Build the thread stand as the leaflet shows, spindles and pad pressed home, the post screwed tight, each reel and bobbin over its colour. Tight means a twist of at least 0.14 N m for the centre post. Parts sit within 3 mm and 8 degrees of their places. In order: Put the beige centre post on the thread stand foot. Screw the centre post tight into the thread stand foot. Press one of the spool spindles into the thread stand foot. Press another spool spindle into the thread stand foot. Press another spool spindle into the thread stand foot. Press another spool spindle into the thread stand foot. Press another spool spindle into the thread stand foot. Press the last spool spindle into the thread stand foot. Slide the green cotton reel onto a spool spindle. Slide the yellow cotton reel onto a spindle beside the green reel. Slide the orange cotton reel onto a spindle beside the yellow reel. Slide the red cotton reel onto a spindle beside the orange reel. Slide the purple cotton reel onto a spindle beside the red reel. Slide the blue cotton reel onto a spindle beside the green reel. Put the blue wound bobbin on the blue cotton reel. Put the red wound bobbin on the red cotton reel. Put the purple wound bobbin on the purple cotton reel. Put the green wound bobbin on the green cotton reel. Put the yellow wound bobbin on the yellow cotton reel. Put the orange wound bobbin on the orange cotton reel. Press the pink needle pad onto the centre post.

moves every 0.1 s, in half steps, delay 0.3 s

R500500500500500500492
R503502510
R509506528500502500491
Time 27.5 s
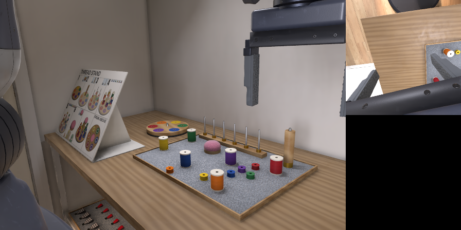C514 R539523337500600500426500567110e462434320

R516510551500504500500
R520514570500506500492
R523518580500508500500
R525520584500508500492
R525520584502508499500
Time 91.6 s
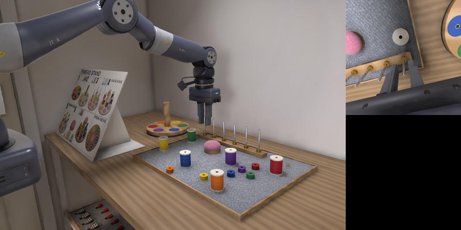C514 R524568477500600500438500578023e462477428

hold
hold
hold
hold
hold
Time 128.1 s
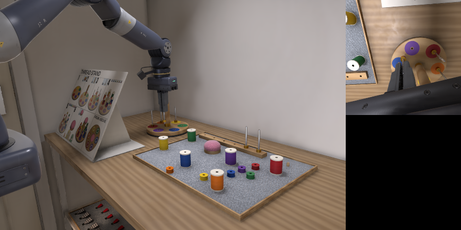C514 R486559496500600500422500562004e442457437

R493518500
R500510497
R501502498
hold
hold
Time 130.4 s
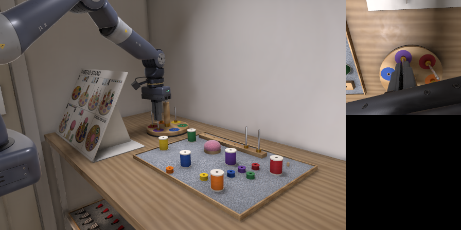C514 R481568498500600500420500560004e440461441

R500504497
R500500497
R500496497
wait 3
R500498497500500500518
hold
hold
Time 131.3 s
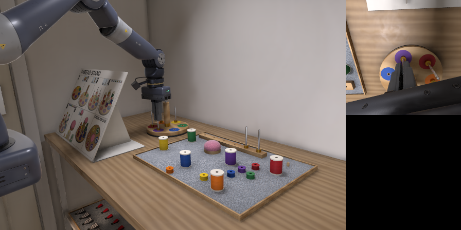C514 R481568498500600500420500560004e440461441

hold
hold
hold
R500488497
R500474497
R500460497
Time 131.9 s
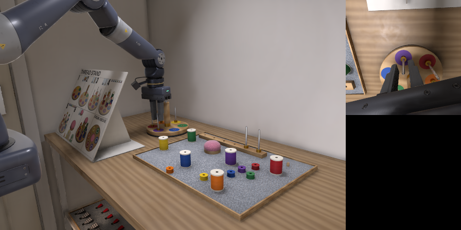C514 R481568498500600500420500560022e440461441

R505454494
R524456480500502500500
R547466462500506500500
R564476450501510498500
R568482443501510498500
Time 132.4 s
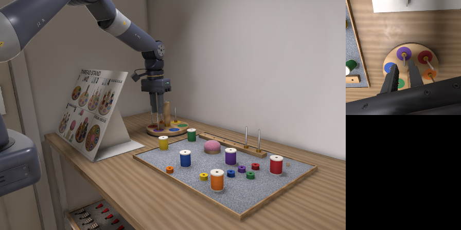C514 R482559497500600500420500561022e439457439

R571488440502510497500
R572492441502510497500
R571496443501510498500
R571498443501510498500
R573498444502510497500
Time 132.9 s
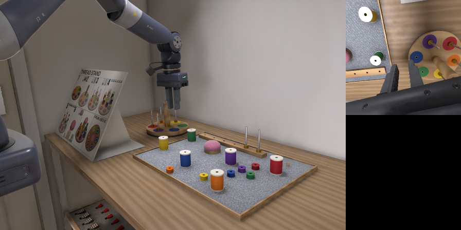C514 R499554483502600502426500567022e446453431

R572498441502510497500
R571500443501510498500
R571504443501510498500
R571504443502510497500
R571504443502510497500
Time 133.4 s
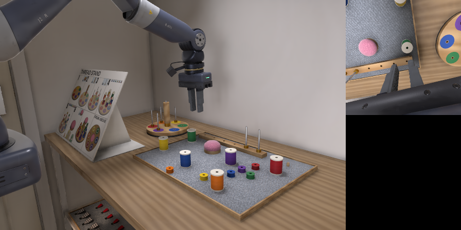C514 R518554468504600503433500574022e455456422

R571506443501510498500
R570510442501510498500
R567510445502510497500
R561512450502510497500
R551520458500508497500
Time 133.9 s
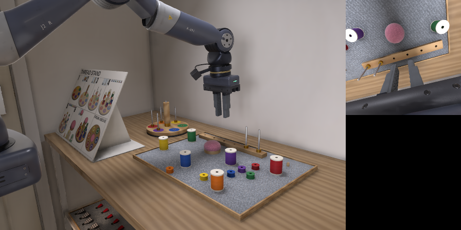C514 R536556455505600504439500579022e465463414

R539526467500506497500
R523532482
R506534495
R498530499
R497524500
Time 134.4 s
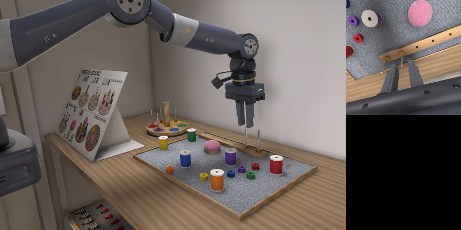C514 R552561442507600505446500584022e473474408

R497512500
hold
hold
R498498499500500500478
hold
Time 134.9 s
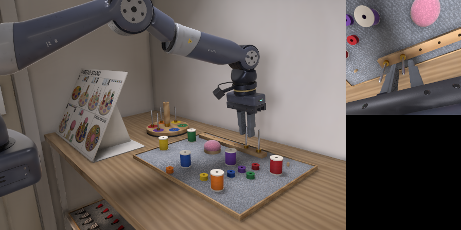C514 R552568442508600505446500584022e475479408

hold
hold
hold
hold
hold
hold
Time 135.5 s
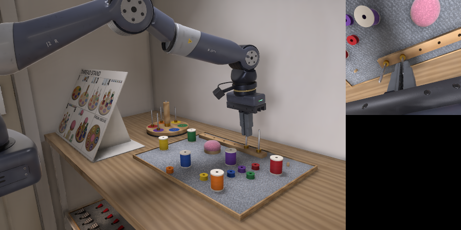C514 R552568442508600504446500584004e475479408

R498490499
R498482499
R496470502
R490464510
R478466531500498500500
R465476551500496500500
R455484566500496500500
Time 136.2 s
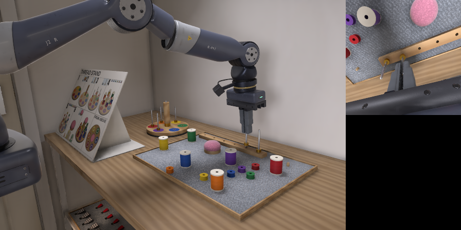C514 R552565442508600505446500584004e474477408

R447488570500496500500
R440490573502496501500
R435490572502496501500
R435494569500496500500
R432494569500496500500
